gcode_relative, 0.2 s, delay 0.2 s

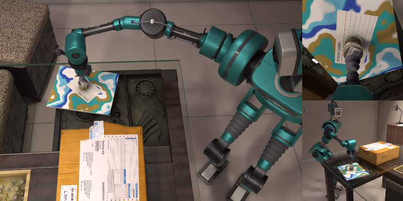R 404 -631 68, 0 0 -100, -93 -38 0, 40. Camera 846 44 1158, -43 -32 -85, -65 76 4

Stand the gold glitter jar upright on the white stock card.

G91 G1 X-0.4 Y-0.3 Z22.1
